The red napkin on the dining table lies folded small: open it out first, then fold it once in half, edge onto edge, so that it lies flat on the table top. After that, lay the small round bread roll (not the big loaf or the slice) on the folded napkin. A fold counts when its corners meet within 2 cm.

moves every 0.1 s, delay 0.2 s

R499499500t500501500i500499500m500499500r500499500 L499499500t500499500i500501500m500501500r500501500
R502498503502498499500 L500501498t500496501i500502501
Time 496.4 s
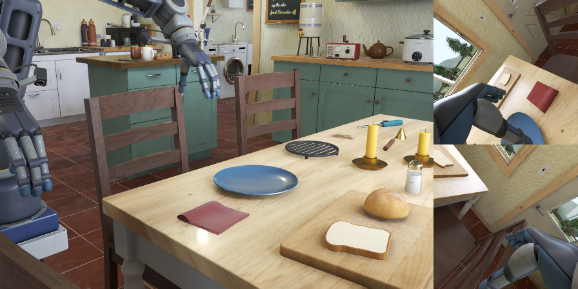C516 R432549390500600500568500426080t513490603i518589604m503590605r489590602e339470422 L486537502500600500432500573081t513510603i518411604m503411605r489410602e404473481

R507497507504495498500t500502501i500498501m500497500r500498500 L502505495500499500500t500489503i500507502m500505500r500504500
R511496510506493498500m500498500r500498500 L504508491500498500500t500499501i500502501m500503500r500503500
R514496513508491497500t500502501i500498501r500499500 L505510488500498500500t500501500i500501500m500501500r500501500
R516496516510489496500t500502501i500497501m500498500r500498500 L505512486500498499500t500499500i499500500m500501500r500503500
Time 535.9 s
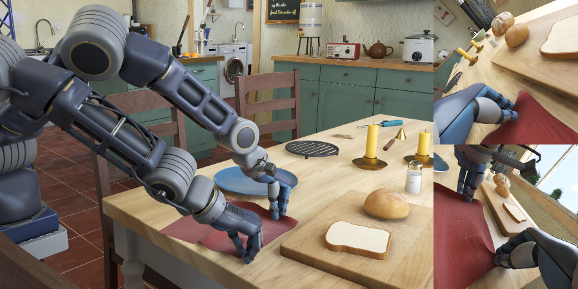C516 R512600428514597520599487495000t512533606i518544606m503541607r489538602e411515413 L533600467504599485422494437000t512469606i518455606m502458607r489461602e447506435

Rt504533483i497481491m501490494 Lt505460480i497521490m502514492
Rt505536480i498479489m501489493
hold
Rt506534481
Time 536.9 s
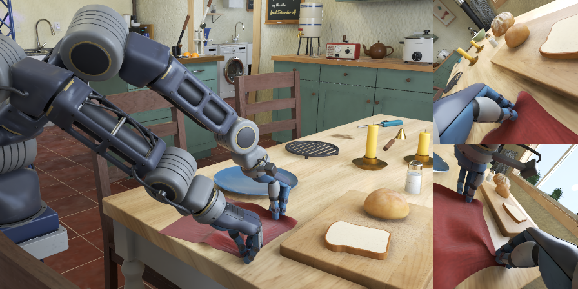C516 R512600428514597520599487495000t511536605i518541605m502540606r489538602e411515413 L533600467504599485422494437000t513467606i518456606m503457608r489462602e447506435

R504458499 L507465495496504496500
R505452497500501499500 L510461493495503495500
R506450496500501498500 L512458491494502495500
R508449494 L512458490493502494500
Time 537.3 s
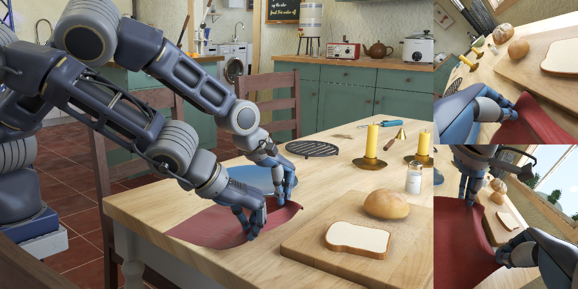C516 R513586428515597520599486495000t511537605i518541605m502540606r489538602e408509416 L535589465507598481419495442000t513467606i518456606m503457608r489462602e443500439

R508449494500500499500e496494508 L512458490493501494500
R508449494 L512458489494500495500
R507451494500500499500 L512459490495500496500
R506456494 L510463492496501497500
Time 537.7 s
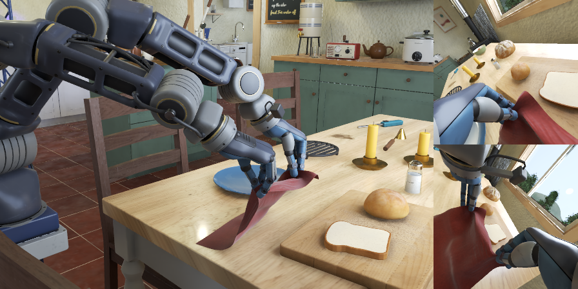C516 R517564425517596520599484494000t511537605i518541605m502540606r489538602e404505419 L541571461514595471417496444000t513467606i518456606m503456608r489462602e439494443

R505462496500500499500 L508469493496501497500
R504470497m502489494 L507475494
R503477497 L505481495498500498500
R501487498 L502489497
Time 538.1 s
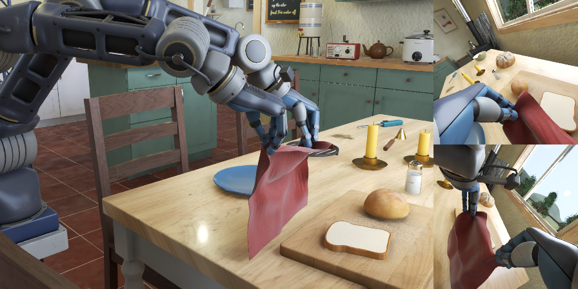C516 R520545423518596520598483494000t511537605i518541605m502540606r489538602e405506420 L546555456519592465416496445000t513467606i518456606m503456608r489462602e437492444

hold
R499498500
hold
hold
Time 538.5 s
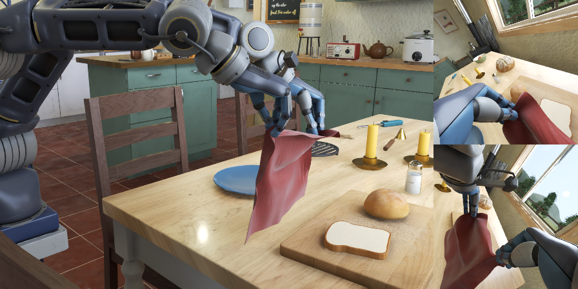C516 R521539422518596520598483494000t511537605i518541605m503541606r489538602e407508419 L548550455520591463416496445000t513467606i518456606m503456608r489462602e437492444

hold
R495507503 L497509501
R491517506 L494521502501499501500
R486524509 L491528504
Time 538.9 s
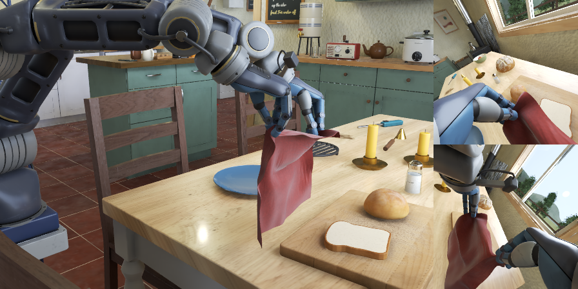C516 R521539422518596520598483494000t511537605i518541605m503541606r489538602e407508419 L548550455520591463416496445000t513467606i518456606m503456608r489462602e437492444

R483527511500500501500 L488531506502499501500
R482528513 L485531510502498502500
R481528514500500502500 L482529512503498503500e500498506
R480528514500499502500 L480526515503498504500e499497506
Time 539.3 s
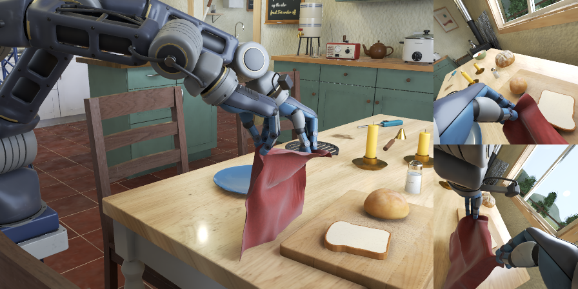C516 R516549426518596520598483494000t511537605i518541605m503541606r489538602e402501421 L544562456519592465417496444000t513467606i518456606m503456608r489462602e437492444

R479527514500499502500 L478524516503498504500
R478526515500500503500 L477524517504498504500
R477524516500500503500 L476522518504498504500
R478523515500499502500 L477520517504499504500
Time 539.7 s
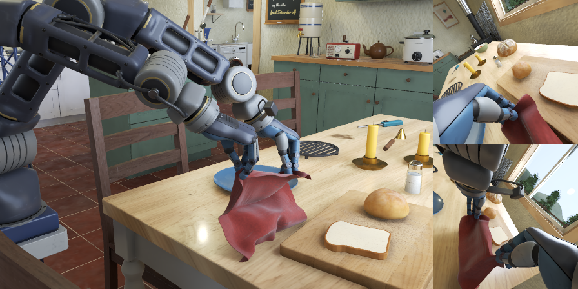C516 R508562432515597520599486495000t511537605i518541605m503541606r489538602e398497423 L536574463515594469419494441000t513467606i518456606m503456608r489462602e437491446

R480521514500499502500 L479517516504499504500
R483516511 L482514513503499503500
R486512510500500501500 L486510511502499502500
R492506505500500501500 L492505506501499502500
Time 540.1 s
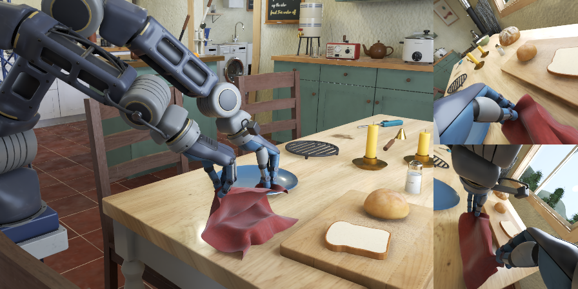C516 R499573438511597520599490495000t511537605i518541605m503541606r489538602e395494424 L526584470510596476421493439000t513467606i518456606m503456608r489462602e436490448

hold
L499499500
R499499500
hold
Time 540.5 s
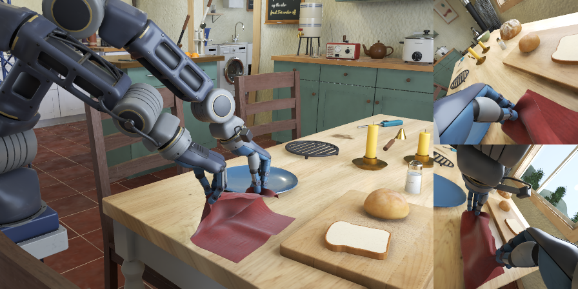C516 R496577441510597521599491495000t511537605i518541605m503541606r489538602e394494425 L523587473508597478422492438000t513467606i518456606m503456608r489462602e436490448

hold
hold
R499500500
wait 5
Le499499505
hold
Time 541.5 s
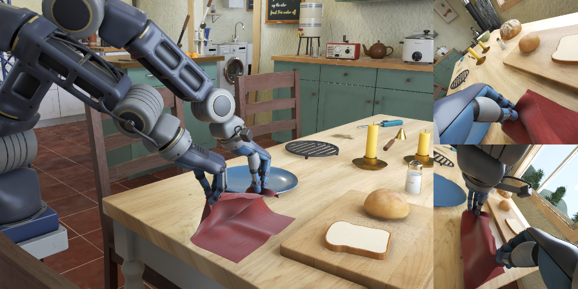C516 R496577441510597521599491495000t511537605i518541605m503541606r489538602e395494425 L523587473508597478422492438000t513467606i518456606m503456608r489462602e436490448

R499498500
hold
R500500499e502501496 L499499501
R507505494500503499500e507506497 L499498504502501501500
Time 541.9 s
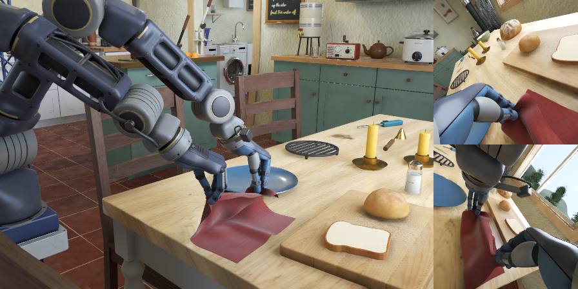C516 R496577441510597521599491495000t511537605i518541605m503541606r489538602e394494425 L523587473508597478422492438000t513467606i518456606m503456608r489462602e436490449

R514511489500506498500e512511500 L500499506503501502500
R516517488500505498500 L504503502503499502500
R516520487499503498500 L507507497503497502500
R515523487499502498500 L509511493503496502500
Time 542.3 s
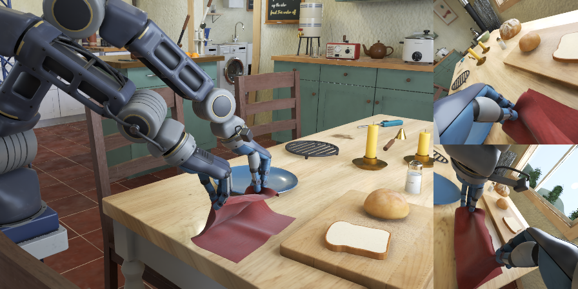C516 R499580438512597520599490491000t511537605i518541605m503541606r489538602e397496424 L523587475506598480421492439000t513467606i518456606m503456608r489462602e437490449

R514524489500501497500 L510513492502496502500e512519482
R511525491 L508516494501496501500e512517488
R507524494 L505517495501497501500e512515491
R504519497 L503516497500498500500e509511495
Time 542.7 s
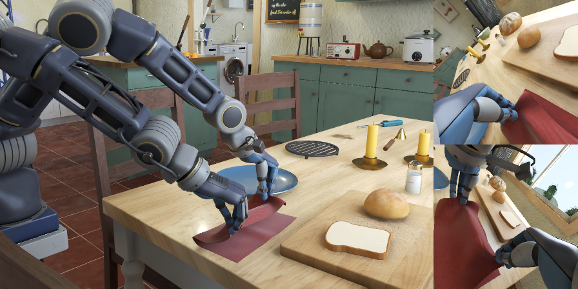C516 R506590433516597519598487488000t511537605i518541605m503541606r489538602e405505421 L527591472504599484425492434000t513467606i518456606m503456608r489462602e441497441

R501514499 L501513499
R499507500 L499506500
hold
hold
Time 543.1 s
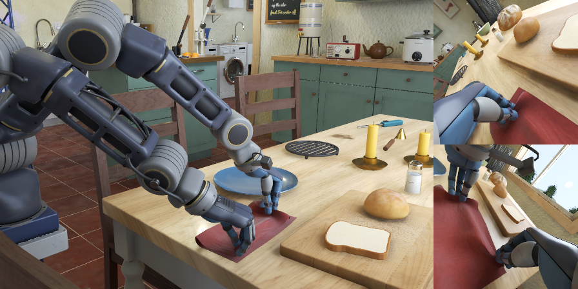C516 R509599431516597519598486488000t511537605i518541605m503541606r489538602e409511418 L529599471504599484427492432000t513467606i518456606m503456608r489462602e445502438

hold
Rt505528486i498485493m501492495r500502500 Lt504467484i498517492m501512493r500498500
Rt503508495i500499498m500504498r499509501 Lt501486494i499503498m500499497r499491501
Rt502488500i500514501m500514500r499516501 Lt500508498i500488499m500487498r499484501
Rt501481500i500514500m500517501r500516500 Lt500516499i500485500m501486499r500484500
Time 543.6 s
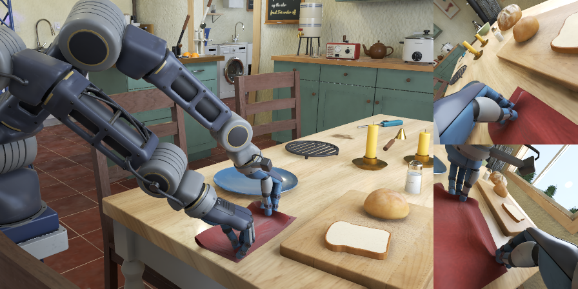C516 R509600431516597519598486488000t511537605i518541605m504541606r489539602e409511418 L529599471504599484427492432000t512467606i518455606m502456608r489460602e446503438

Rt502478500i499518499m500514499 Lt500519499i500483499m501488498
Rt500488500i499510499m500509499r501507499 Lt500511500i500492500m501493499r501492499
Rt500496500m500504500r501505499 Lt500503500
hold
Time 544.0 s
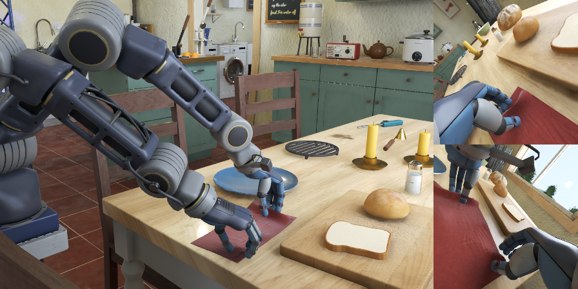C516 R509600431516597519598486488027t513519604i518559605m504558605r489556603e409511418 L529599471504599484427492432028t513481604i518440605m503442605r489444602e446503438

Rt500501500r500502500 Li500501500r500498500
Ri500499501 Lr500499500
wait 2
R499498500m500499500 L499498501
R500491500 L500493500
R500482499t500501500i500498499r500497500 L500487499t500499500i500501500m500501500r500503500
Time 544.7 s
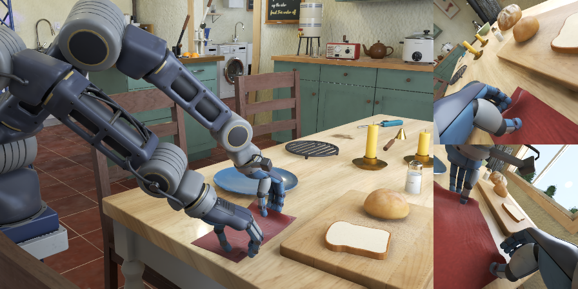C516 R509600431516597519598486488030t513518604i517560606m504561606r490561602e409511418 L529599471504599484427492432030t513482605i518439605m504439605r489439602e446503438

R501475496t500506499i500495499m500498499 L502482498t500493499i500504499
R503473493t500504500i500495500m500494500r500496500 L504480497t500495500i500505500m500504500r500504500
R505477491t500504501r500496500 L506482496t500496500i500505500m500505500r500504500
R505482490t500499500i500501500m499500500 L505487495t500498500
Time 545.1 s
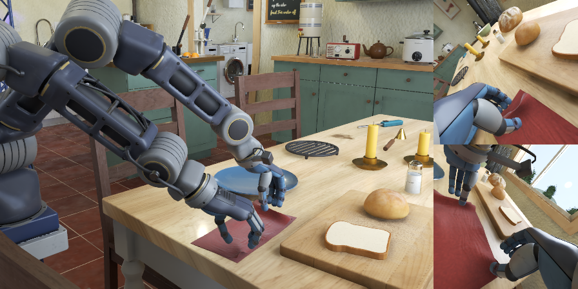C516 R509593430516597519598486488027t513519604i517558605m504560605r490559602e407508418 L529595470504599484427492432027t513480604i518441605m504440605r489441602e444501438

R502490493t501510498i500494499m500497499 L503493497t501491498i500504499m500502499
R500496498t500501500i501500500m500499500 Lt500501500i500501500m499500500
Rt500507498i500496499m500497499 Lt500494498i500504499m500502499
R499499501t499497501i500502500m500500501 Lt499503501i500499501m500501501
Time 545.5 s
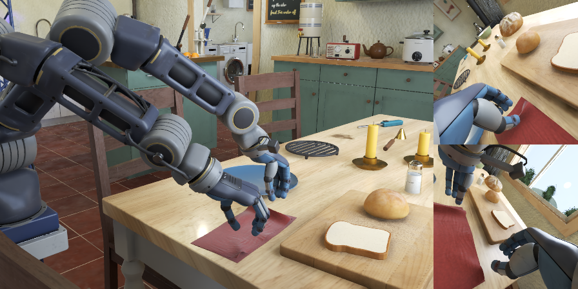C516 R511586426516597519598486488019t513524604i517555605m503556605r490555602e406507417 L532589469504599484427492432016t513474604i518446605m504445605r489445602e443501436

Rm500501500
Ri500502501m500501500
Li500499500e500497505
Le500494512
Le500493516
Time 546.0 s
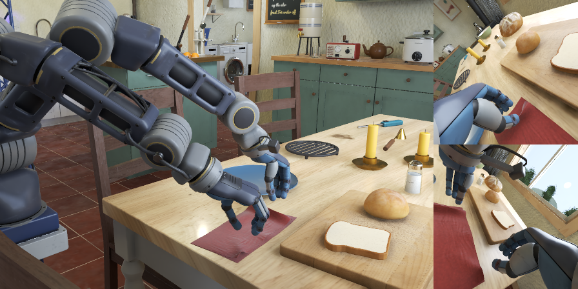C516 R511586426516597519598486488017t512524604i517554605m503555605r490555602e406507418 L532589468504599484427492432016t512475604i518446606m504446605r489445602e443501436

Le500493516
Le500494516
Le500494516
Le500495516
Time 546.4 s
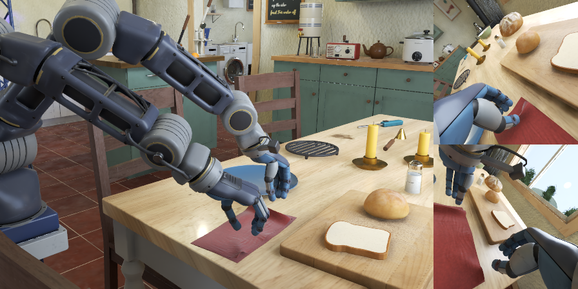C516 R511586426516597519598486488018t512524605i517555606m503555605r490555602e406507418 L532589469504599484427492432017t512475605i518446606m504446606r489445602e443498442

Le500495516
Le500496516
R499499500 Le501496517
Le501497518
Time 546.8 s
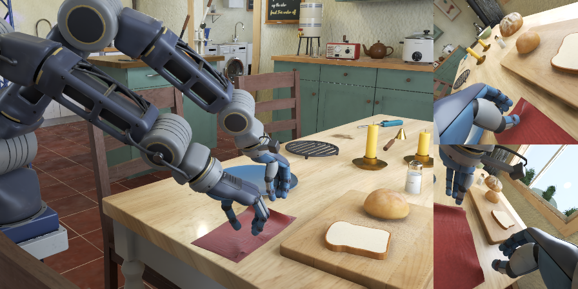C516 R511586426516597519598486488018t512524605i517555606m503555605r490555602e406507418 L532589468504599484427492432017t512475605i518446606m504446606r489445602e443495449

Le501497518
Le501498519
Rt500503500i500497500m500498500r500498500 Lt500497500i500503500m500503500r500502500e501499520
R498502503498500502500t500506500i500494500m500495500r500495500 L501501499502499501500t500495500i500506500m500506500r500505500
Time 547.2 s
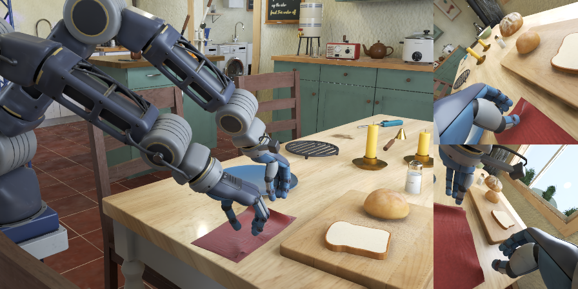C516 R511586426516597519598486488018t512524605i517555606m503555605r490555602e406507417 L532589468504599484427492432017t512475605i518446606m504446606r489445602e443494457

R497506506496501505500i500494500 L505503497506499501500t500495500i500506500
R496509508494501507500t500505500i500494500m500495500r500495500 L507505495507498502500t500495500i500506500m500506500r500505500e510511488
R495509507494502507500t500505500i500494500m500495500r500495500 L508505495507498502500t500495500i500506500m500506500r500505500e511512490
R496508507495502506500t500505500i500494500m500495500r500495500 L507506496507498501500t500495500i500506500m500506500r500505500
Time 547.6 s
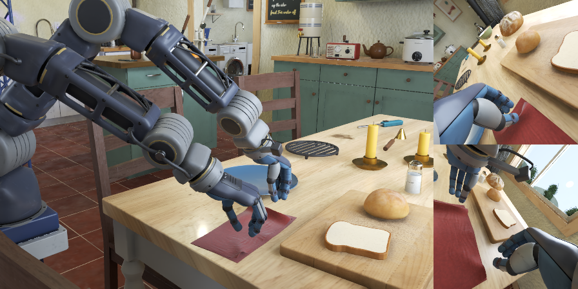C516 R511587427513598516599489488009t512529605i517550606m503551605r490551602e407507422 L533590468503599489428494431008t512471605i518451606m504451606r489449602e445495460

R496509506495501506500t500505500i500495499m500495500r500495500 L505507496506499501500t500495500i500505499r500505500
R497510504496501504500t500502499m500499500r500496500 L503508497504499501500t501495498i500505498m500502498r500504500
R498511502t501511496i500492497m500497499 L500509498t502486495i499509497m500505498r500503500
R499512500t503522490i499487494m501494497 L498510497t502487496i499506498m500504499
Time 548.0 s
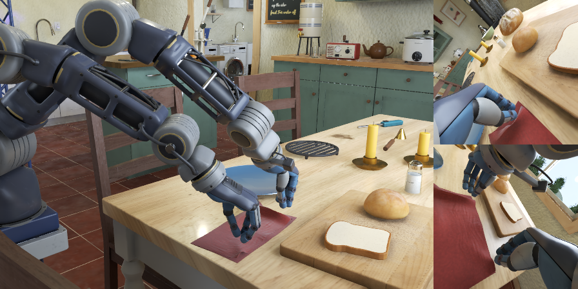C516 R509592430503600508599498486000t512534605i517544606m503545605r490545602e408511432 L536594466501600499430500429000t512466605i518457606m504457606r489455602e449500455

R499511501t503520491i498488495 L496509497t501494498i500502499m500501500
R499510501t502509497i499493498m500498499 L497508498t501497500i500501500
R499510500t502500500i501497499m499501500 L500507502t502488496i499508497m500504498r500504500
R499506500t502502499i503494498m499500500r500496500 L501505503t504476488i498514493m501507496
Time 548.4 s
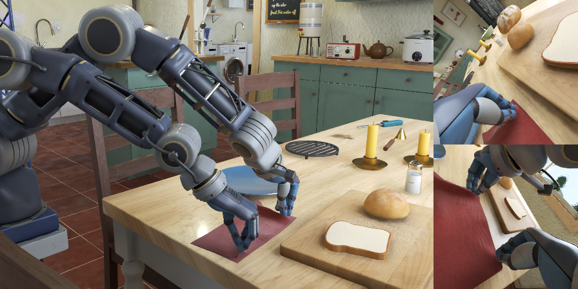C516 R509597431502600507599499485000t511539603i516543605m504543605r490542602e410513433 L536598465501600500430500428000t512464604i518458605m503459605r489458602e451503452

R499501500t503515494i499488495m500496498 Lt505468482i497519490m501510495
R499499500t505526486i498482491m501493496
Rt506528484i498481490m501492496
Rt506525485
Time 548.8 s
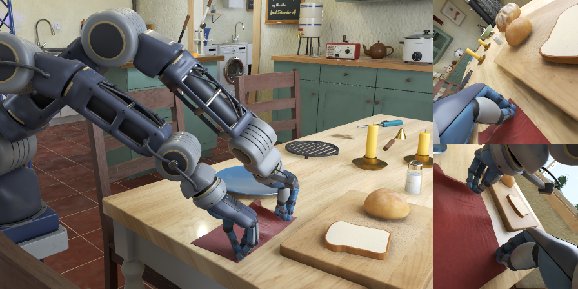C516 R509601431502600507599499485000t511538603i518542605m503543605r489540602e411515433 L536601466501600500430500428000t511461603i518460605m504459605r489461602e452504452

R499500500 L499500500
R499502500 L499502500
R499504500 L499504500
R499505500 L499504500
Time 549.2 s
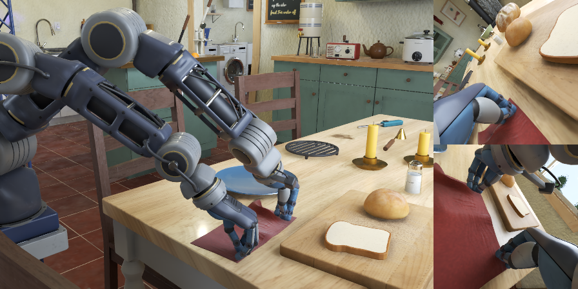C516 R509601431502600507599499485000t510542602i517539604m503544605r490538602e411515433 L536601466501600500430500428000t511459603i518462604m504459606r489462602e452504452

L499504500
hold
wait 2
R499496499 L497496500
R501489498 L496488501
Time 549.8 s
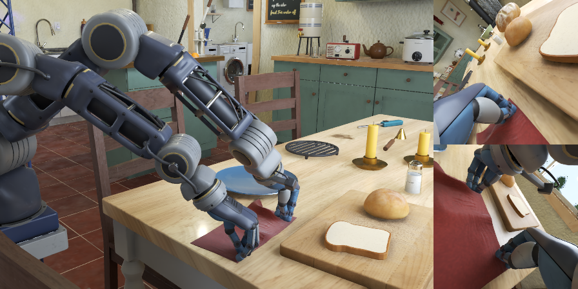C516 R509601431502600506599499485000t511542602i518539604m503543604r490538602e411515433 L537601466501600500430501428000t511459603i518462604m504460604r489462602e452505451

R504481497 L496480503
R504476496 L495475503
R504477496 L495478503
R503482497 L496482502
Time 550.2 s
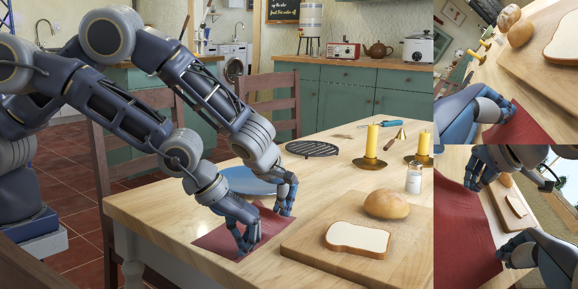C516 R510598430502600506599499485000t510543602i518539604m503544605r490538602e410514433 L536597466501600500430501428000t511459603i518462604m504459605r489462602e450502453

R501489499i498485492r500503500 L498489501t502500500i499499500m500501499r500496500
Rt504516491i499489495m501494497r500504500 Lt501502500i500498501m499500500
Rt503508496i500494498m501497499r500503500 L499499501t501496498i500502499m499501499
Rt502500499i501499500m500499500 Lt501496498i500503499
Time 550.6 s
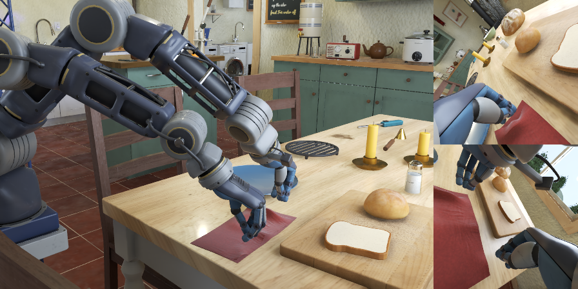C516 R511590428502600507599499485000t510543602i518539604m503544605r490539602e410513432 L535590467501600500430501428000t511460603i518460605m504459606r489461602e447498454

Rt501497500i502500500m500499500 Lt501499499i500502500m500501500
Ri500501500 Li500501500
Lt500500499i500499500m500501500
Lt499511503i502485503m499492502r500497501
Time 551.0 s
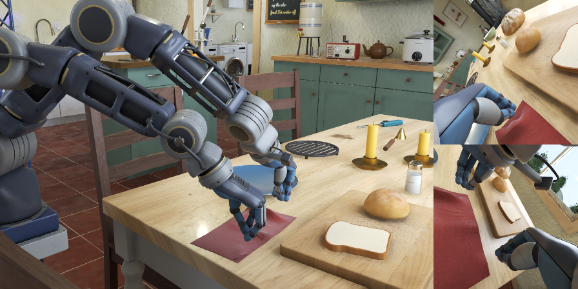C516 R511590428502600507599499485000t511540602i519540605m503544605r490542602e409513432 L535590467501600500430500428000t511462603i519458606m503458606r489458602e447498454

Lt498534503i503462502m498470503r499486503
Ri501502501 Lt499553495i501442492m498446495r498456499
Rt500501500 Lt501553486i499445482m500443484r498442489
Lt502538483i498468485m503462485r501450483
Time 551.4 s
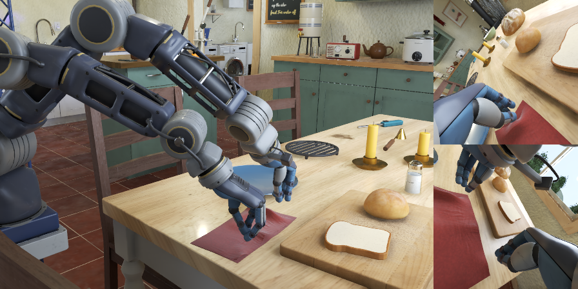C516 R511590429502600507599499485000t510538602i519539605m503543605r490542602e409513432 L535590467501600500430500428016t510475606i521444608m501447608r489453604e447498454

Lt506520487i498485490m503484490
Lt503508494i498493494m502494495
Lt504502498i498495494m501497496r501497497
Lt502501499
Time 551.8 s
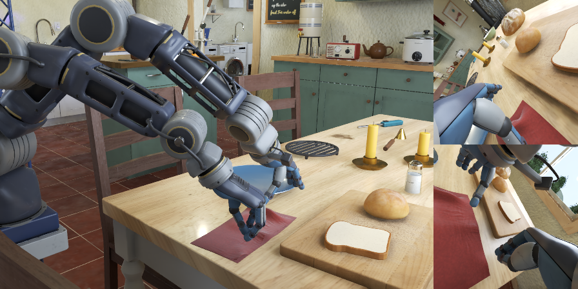C516 R511590428502600507599499485000t511539602i520541605m503543605r490542602e409513432 L535590467501600500430500428081t512529591i519395596m503392594r489392591e447498455

L503496500500502499500t498500499
R498498500 L509492499500506497500t495500500
R496497500 L514488499500509495500t498500499
R494495500501500500500i500499500 L518486498500511493500t499500500
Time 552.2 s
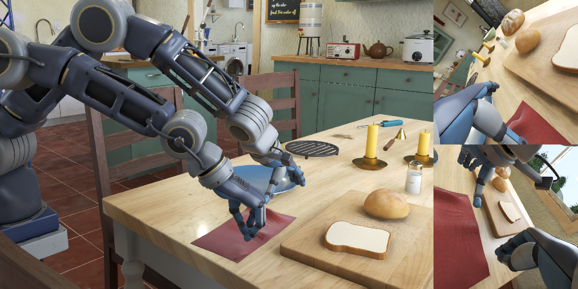C516 R511590428502600507599499485000t511539602i520541605m503543605r490542602e409513432 L535589467501600500429501429081t515532589i517390590m504389591r489390588e447498455

R489491499t500498500i500501500m500501500r500501500 L524484498499513492500
R483487497502500500500t500496500i500503501r500502500 L529483498499514491500t501500500
R475480497503501500500t500489501i501508502m499506501r500507500 L532483498500514491500t500500499
R468474496504501499500t499492501m500504500r500505500 L534484497500514492500
